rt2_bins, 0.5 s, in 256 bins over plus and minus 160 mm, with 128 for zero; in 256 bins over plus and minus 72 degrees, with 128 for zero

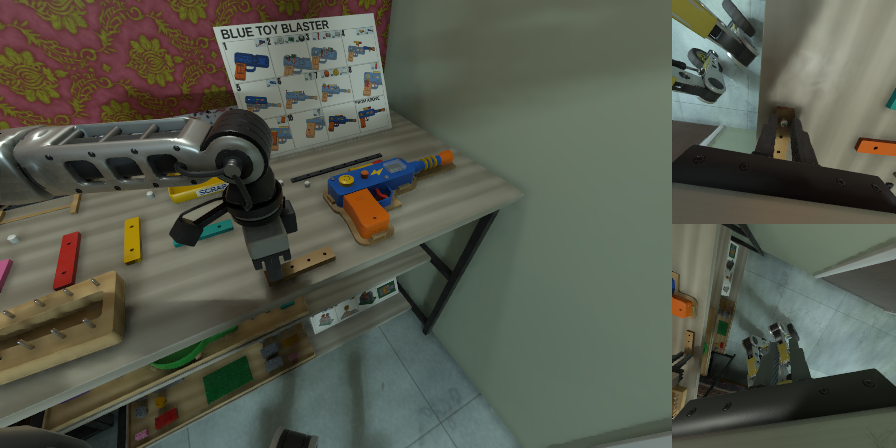R 322 -269 287, 0 0 -100, -26 -97 0, 15. L 351 169 31, 0 0 -100, 82 57 0, 19. Base. Head 12 45. Camera 120 17 385, 69 15 -71, 21 -98 0

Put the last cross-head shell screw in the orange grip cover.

0 128 128 128 128 128 128 219 128 128 128 128 128 128 236 128 128 128 128 128
